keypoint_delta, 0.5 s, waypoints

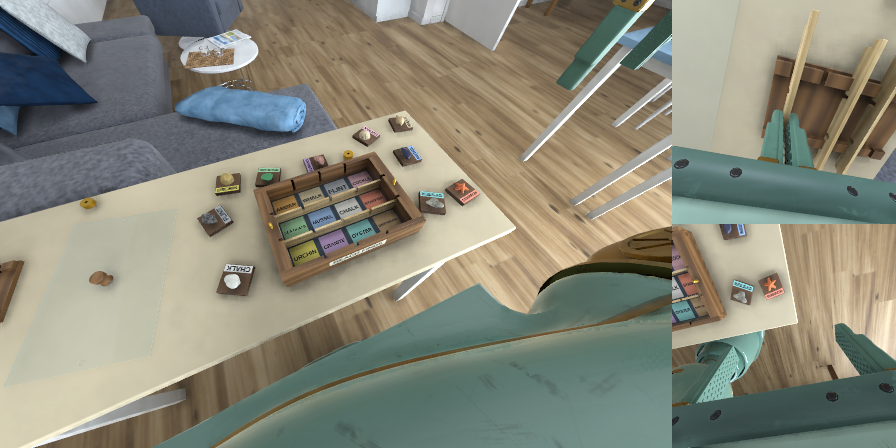R 338 142 311, 0 100 0, 92 0 40, 110. L -625 366 97, -1 100 1, -94 0 -34, 4. Base. Camera 1227, 0 86 50, 100 0 0

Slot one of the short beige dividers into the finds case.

R500500500 L500486501506501501497501497 B500500500
